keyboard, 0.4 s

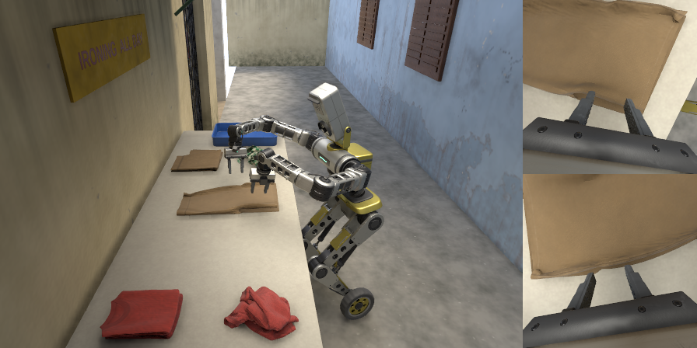R -136 821 1661, 1 98 -21, -96 -5 -27, 52. L -16 822 1456, -17 95 25, 98 13 18, 52. Base. Camera 923, 0 45 89, 100 1 0

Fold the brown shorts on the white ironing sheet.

R> d5 f1 s33 q4 L> d17 s25 q4 B 4 0 -3.3
